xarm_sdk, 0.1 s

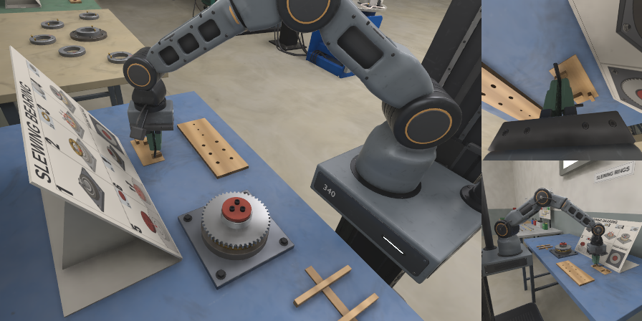R 474 -369 44, 0 0 -100, 91 -42 0, 5. Base. Camera 652 214 482, -47 -61 -63, -83 55 8
arm.set_servo_cartesian([474.4, -369.4, 43.6, -179.9, 0.0, 65.4])
arm.set_gripper_position(42)
base.move(0.0, 0.0, 0.0)

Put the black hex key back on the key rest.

arm.set_servo_cartesian([477.0, -387.1, 42.5, -179.9, 0.0, 74.4])
arm.set_gripper_position(0)
base.move(-0.1, 0.0, 0.0)
